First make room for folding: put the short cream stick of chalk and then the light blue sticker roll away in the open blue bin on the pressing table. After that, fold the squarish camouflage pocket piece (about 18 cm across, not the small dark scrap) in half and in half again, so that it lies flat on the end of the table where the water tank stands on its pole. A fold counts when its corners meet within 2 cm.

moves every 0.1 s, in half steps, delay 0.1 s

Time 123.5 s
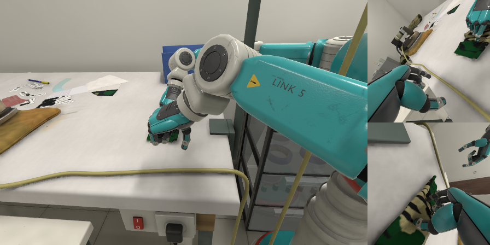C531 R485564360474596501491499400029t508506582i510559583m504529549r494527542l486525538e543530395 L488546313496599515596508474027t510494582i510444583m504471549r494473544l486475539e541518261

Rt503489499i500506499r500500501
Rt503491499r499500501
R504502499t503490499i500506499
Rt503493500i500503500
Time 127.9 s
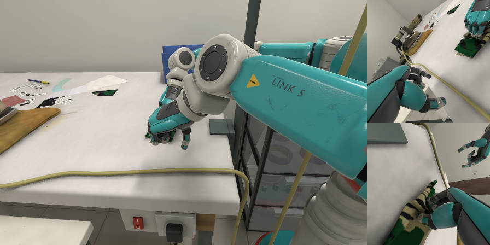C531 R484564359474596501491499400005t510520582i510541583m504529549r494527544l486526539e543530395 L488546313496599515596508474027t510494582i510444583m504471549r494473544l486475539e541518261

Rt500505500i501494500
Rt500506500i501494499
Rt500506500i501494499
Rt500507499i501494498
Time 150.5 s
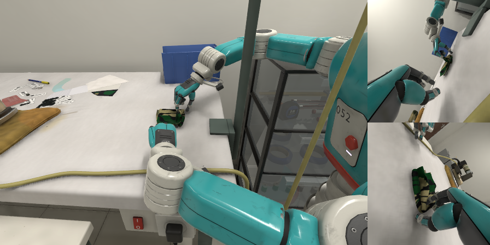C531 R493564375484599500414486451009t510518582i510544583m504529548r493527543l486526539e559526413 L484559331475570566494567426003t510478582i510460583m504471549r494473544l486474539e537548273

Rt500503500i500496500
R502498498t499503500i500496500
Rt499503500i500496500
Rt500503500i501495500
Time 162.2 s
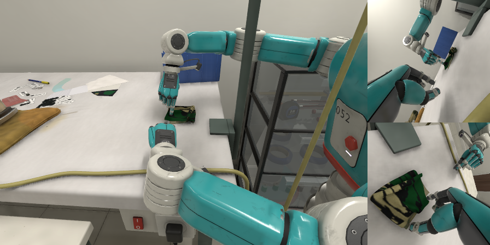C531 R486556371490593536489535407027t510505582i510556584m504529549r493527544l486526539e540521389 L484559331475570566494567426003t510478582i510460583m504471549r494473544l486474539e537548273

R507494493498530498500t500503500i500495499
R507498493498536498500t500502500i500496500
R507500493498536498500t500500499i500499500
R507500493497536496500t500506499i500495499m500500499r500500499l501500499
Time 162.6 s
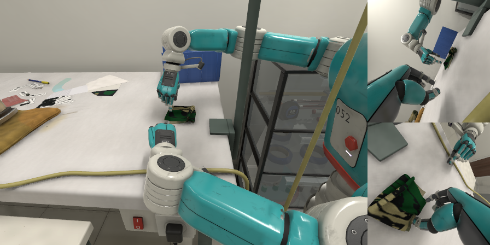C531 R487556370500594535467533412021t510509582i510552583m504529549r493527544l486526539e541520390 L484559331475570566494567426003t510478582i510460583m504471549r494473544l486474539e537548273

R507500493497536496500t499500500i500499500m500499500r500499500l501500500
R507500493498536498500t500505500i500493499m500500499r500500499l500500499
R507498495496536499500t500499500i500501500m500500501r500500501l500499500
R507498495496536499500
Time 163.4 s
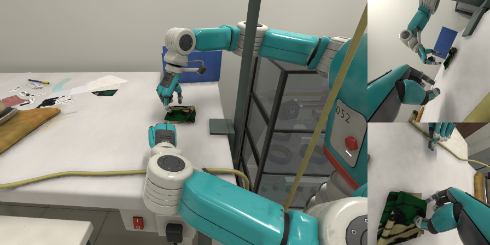C531 R488556367521594526428533439019t510511582i510551582m504529549r493527544l486526540e541518391 L484559331475570566494567426003t510478582i510460583m504471549r494473544l486474539e537548273

R507500495498536498500
R507500495497536496500
R507500493497536496500
R505500493498536498500
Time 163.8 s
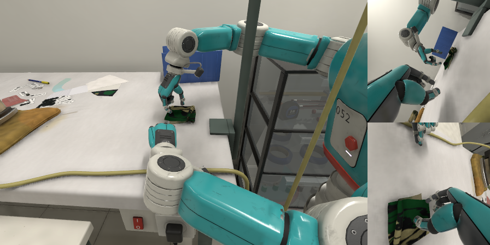C531 R489556365529594517415534460019t510511582i510551582m504529549r493527543l486526540e542518391 L484559331475570566494567426003t510478582i510460583m504471549r494473544l486474539e537548273

R505500495498536498500
R507500495498534498500
R507498495498532498500
R506498497498522498500
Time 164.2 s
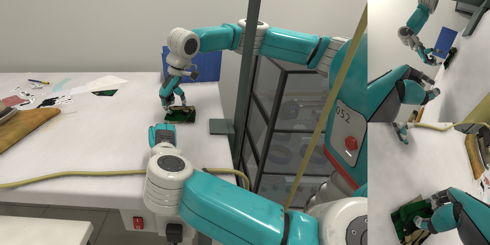C531 R489556364534594506407534484019t510511582i510551582m504529549r493527543l486526540e542517391 L484559331475570566494567426003t510478582i510460583m504471549r494473544l486474539e537548273

hold
hold
hold
hold
R505512495500490498500
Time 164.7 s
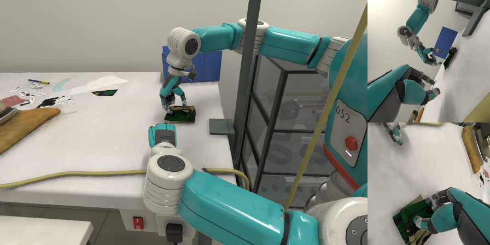C531 R489556364534594506407535486019t510511582i510551582m504529549r493527543l486526540e542517391 L484559331475570566494567426003t510478582i510460583m504471549r494473544l486474539e537548273

R505524491499484496500
R503526492499488496500
R503520495e492508489
R504510499
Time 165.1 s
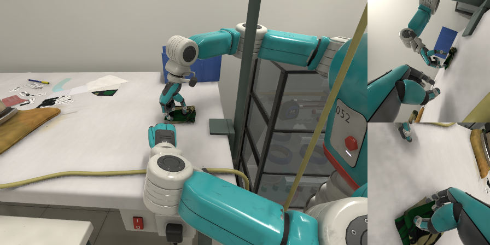C531 R489561362536593508410537478019t510511582i510551582m504529549r493527543l486526540e541519390 L483559331475570566494567426003t510478582i510460583m504471549r494473544l486474539e537548273

R504502499
R504500499
hold
R504500501
R504504501
R504506501502502502500
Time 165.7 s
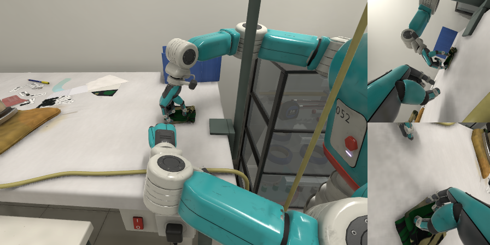C531 R489562362536593508410537478019t510511582i510551582m504529549r493527543l486526540e540519389 L484559331475570566494567426003t510478582i510460583m504471549r494473544l486474539e537548273

R504504499
hold
hold
Rt500497500i500504500
R508500503499500506500i500505501
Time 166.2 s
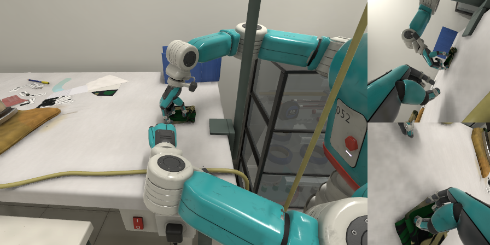C531 R489563362535593509409536480018t510511582i510550582m504529549r493527543l486526540e540519389 L484559331475570566494567426003t510478582i510460583m504471549r494473544l486474539e537548273

R512502502496500513500t500495500i500508501
R512502502496500515500i500508500
R512502502498500512500t500496500i500510500
R510502503497500508500t500497500i500510499
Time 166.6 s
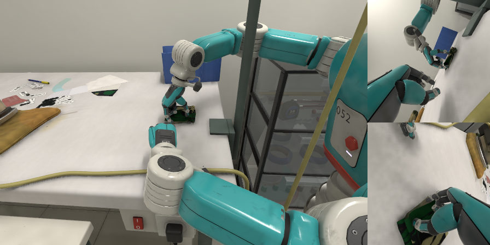C531 R491563363527596507406528479025t510506582i510554583m504529549r493527543l486526540e543519395 L484559331475570566494567426003t510478582i510460583m504471549r494473544l486474539e537548273

R510502503499500506500t500496500i500511499
R508502503499500506500i500511499
R508502503499500506500i500510499
hold
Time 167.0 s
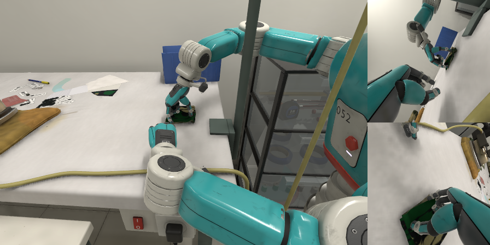C531 R492563363522597506405523478032t510502582i510561583m504529549r493527543l486526540e545519398 L484559331475570566494567426003t510478582i510460583m504471549r494473544l486474539e537548273

Rt500499500
hold
hold
R502502500498502502500t501498500i500506498
R502502500499504506500
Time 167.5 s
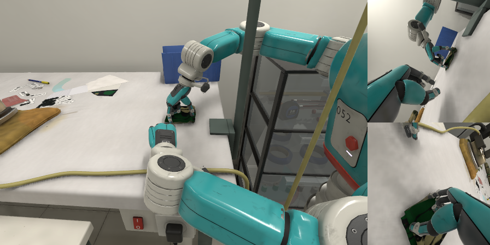C531 R492563363520598505404520479035t510501582i510564582m504529549r493527543l486526540e545519398 L484559331475570566494567426003t510478582i510460583m504471549r494473544l486474539e537548274

R502502502497506510500t500499500i500505499
R502502502498506512500i500503500
R504502501498506512500i500498501
R504502501497502510500i500495501
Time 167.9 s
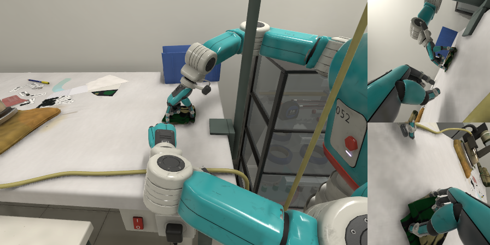C531 R492564363512599503402512482039t510500582i510568582m504529549r493527543l486526540e547519400 L484559331475570566494567426003t510478582i510460583m504471549r494473544l486474539e537548273

R504502501499500508500i500494501
R504502499499500508500i500495501
R504502501i500495501
R505502503
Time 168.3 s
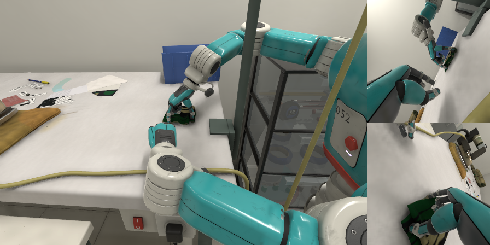C531 R492564364506600502402506482036t510500582i510564582m504529549r493527543l486526540e548520402 L484559331475570566494567426003t510478582i510460583m504471549r494473544l486474539e537548273

R503502506i500495500
R503502508500498500500
R503502510i499495500
R505504507i499496501
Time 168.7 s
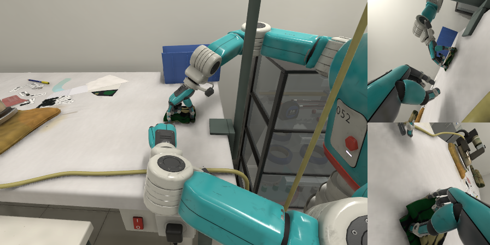C531 R492564365506600501402506481035t510500582i510562582m504529549r493527543l486526540e548520403 L484559331475570566494567426003t510478582i510460583m504471549r494473544l486474539e537548273

R505504505
hold
R503504504
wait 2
R504504501500508500500
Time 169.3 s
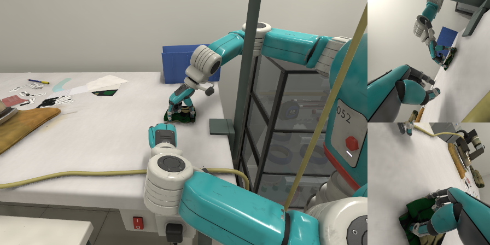C531 R492564365505600501402506481035t510500582i511562583m504529549r493527543l486526540e549520403 L484559331475570566494567426003t510478582i510460583m504471549r494473544l486474539e537548273

R504504499500514500500
R504504499500518500500i498496500
R504504499500518500500
R504504499500512500500i498497500
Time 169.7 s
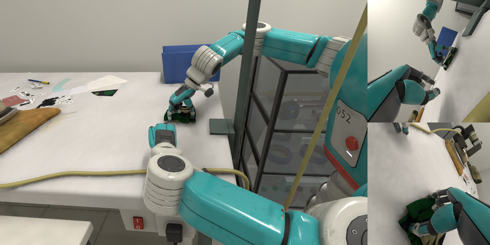C531 R492564365504600500401504491035t510500582i510561583m504529549r493527543l486526540e548520403 L484559331475570566494567426003t510478582i510460583m504471549r494473544l486474539e537548273

hold
R504500501
R504496501500502502500
R506486501i500499500
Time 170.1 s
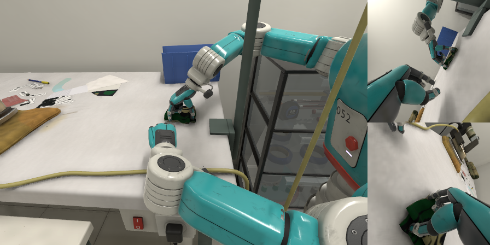C531 R492564365504600500400504494034t510500582i509560583m504529549r493527543l486526540e548520403 L484559331475570566494567426003t510478582i510460583m504471549r494473544l486474539e537548273

R508476499501500504500i501501500
R506468499501500504500i501503500
R504466499501500504500
R504478499
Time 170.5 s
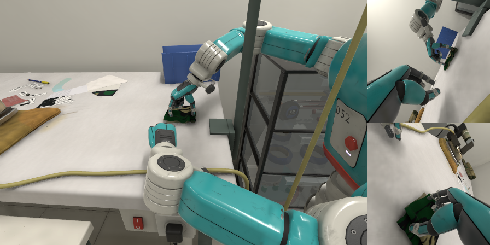C531 R492559365501600500400501495035t510500582i509561583m504529549r493527543l486526540e549518404 L484559331475570566494567426003t510478582i510460583m504471549r494473544l486474539e537548273

hold
hold
R502498500
R504498499500498500500t500507500i500495500
R506498501500484500500t500512500i500489500
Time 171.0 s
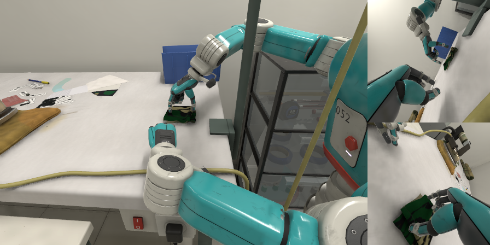C531 R492557365500600501400500495035t510500582i510562583m504529549r493527543l486526540e550517404 L484559331475570566494567426003t510478582i510460583m504471549r494473544l486474539e537548273

R507498503500470500500i500489500
R507500505500464500500t501505500i501496500m500500499l500500499
R509500505502462500500t500502500i500497500
R509498505502460500500t500502500i500495499
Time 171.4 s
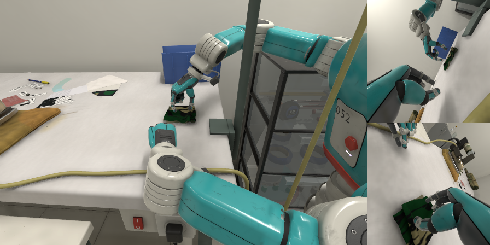C531 R494557366500600501405501470019t510511582i510552583m504529549r493527543l486526539e552519406 L484559331475570566494567426003t510478582i510460583m504471549r494473544l486474539e537548273

R508498503500460500500t500504500i500493499m500500498r500500499l501500499e502500502
R508498503500462500500t500503500i500496500m500500501r500500501l501500500e500506502
R509498505502462500500t500499500i500502500m500500501r500500501e498512500
R509498505502462498500t500498500l500500501e498510498
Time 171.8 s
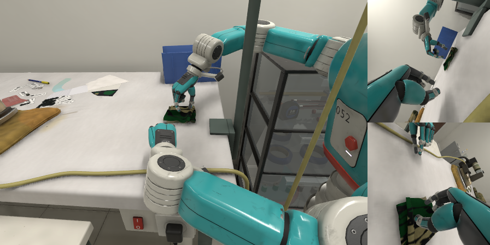C531 R495557367500600502417501444014t510514582i510547583m504528549r493526544l486526539e553520408 L484559331475570566494567426003t510478582i510460583m504471549r494473544l486474539e537548273

R508498503502462500500i500503500
R508498503502462500500
R508498503502462500500
R508498503500462500500
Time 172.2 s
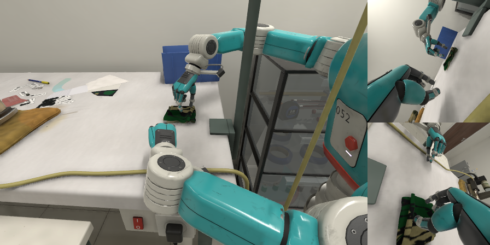C531 R496557368500600503437503423017t510512582i510550583m504529549r493527544l486526539e552522408 L484559331475570566494567426003t510478582i510460583m504471549r494473544l486474539e537548273

R510500503500460498500
R509498505502460500500
R509498505502462500500
R508498503502462500500
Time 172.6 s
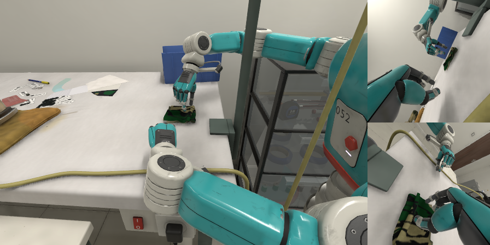C531 R497557369500600504458503409017t510512582i510550583m504529549r493527544l486526539e551524406 L484559331475570566494567426003t510478582i510460583m504471549r494473544l486474539e537548273

R508498503502462500500
R508498503502462500500
R510500503502462500500
R510500503500462500500
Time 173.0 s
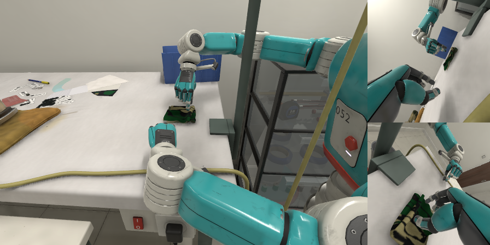C531 R498556369499600505486504401017t510512582i510550583m504529549r493527544l486526539e548525403 L484559331475570566494567426003t510478582i510460583m504471549r494473544l486474539e537548273

R509500505500464498500
R508506503502470500500
R508512501502480500500
R506508501500490500500
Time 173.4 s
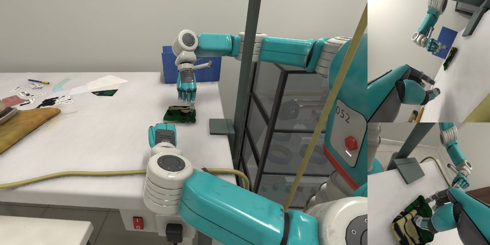C531 R499558370499600505510505401017t510512582i510550583m504529549r493527544l486526539e546526400 L484559331475570566494567426003t510478582i510460583m504471549r494473544l486474539e537548273

hold
hold
R504502497502500500500
R504512497506496499500
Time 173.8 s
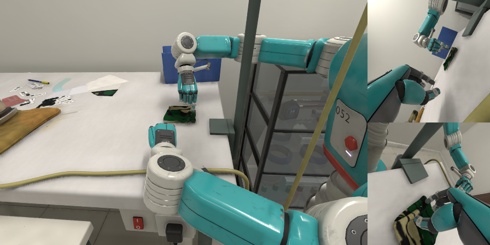C531 R499558370499600505513505401017t510512582i510550583m504529549r493527544l486526539e545526400 L484559331475570566494567426003t510478582i510460583m504471549r494473544l486474539e537548273

R506522497508494499500
R506526497
R506522499502498502500
R504518499
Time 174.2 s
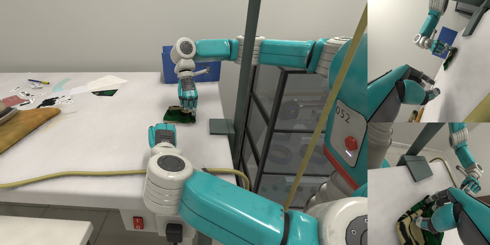C531 R500563370499600508516508402017t510512582i510550583m504529549r493527544l486526539e545528399 L484559331475570566494567426003t510478582i510460583m504471549r494473544l486474539e537548273

R504514499
hold
R502508502
R502506502
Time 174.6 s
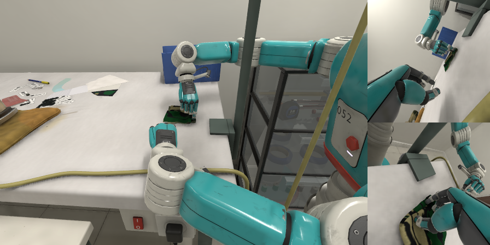C531 R500564370498600508516508402017t510512582i510548582m504529549r493527544l486526539e545529399 L484559331475570566494567426003t510478582i510460583m504471549r494473544l486474539e537548274

hold
Ri500502502
hold
Ri500503502
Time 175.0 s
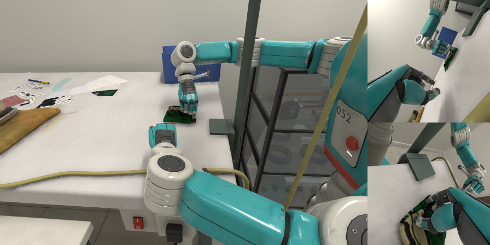C531 R500564370498600508516508402017t510512582i510548583m504529549r493527544l486526539e545528399 L484559331475570566494567426003t510478582i510460583m504471549r494473544l486474539e537548274

R503506504
hold
R504508501i500504500
hold
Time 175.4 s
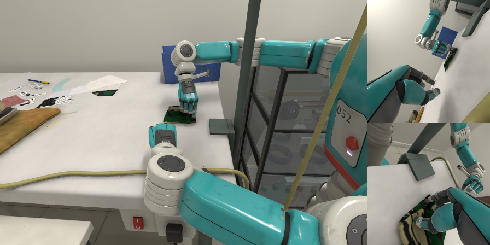C531 R500564370498600508516508402017t510512582i510549583m504529549r493527544l486526539e545528399 L484559331475570566494567426003t510478582i510460583m504471549r494473544l486474539e537548274

hold
R504506501500500500500
R504506501494500499500i500504500
R502506502490500497500
R504504501
